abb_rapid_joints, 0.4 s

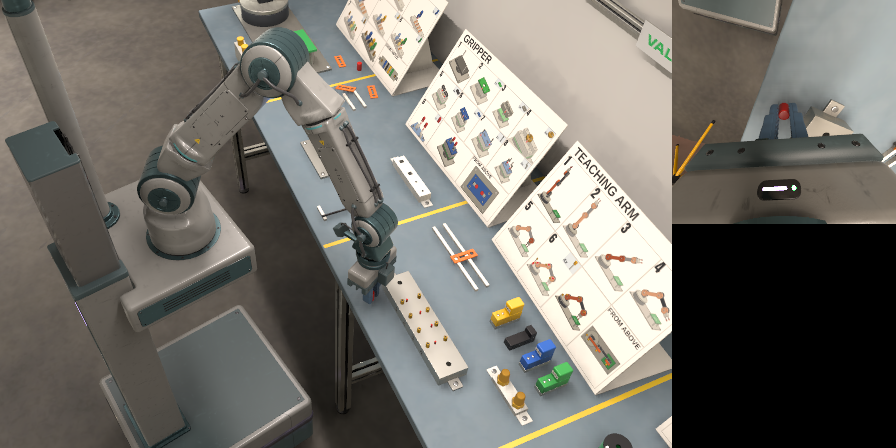R joints 38 33 -19 119 21 30 1, 322 -352 18, 1 -1 -100, 95 30 0, 14. Torso joints 526. Base. Camera -222 -993 1160, 39 55 -74, 82 -58 0
MoveAbsJ [37.7,33.3,-19.1,118.9,21.0,30.4,0.5], vmax, fine, tool0;
g_MoveTo 14.4;
Set_torso [525.5];
Set_base [0.0,0.0,0.0];

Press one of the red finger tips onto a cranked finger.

MoveAbsJ [31.6,23.8,-23.3,119.1,14.9,39.2,5.0], vmax, fine, tool0;
g_MoveTo 0.2;
Set_base [0.1,0.0,0.0];
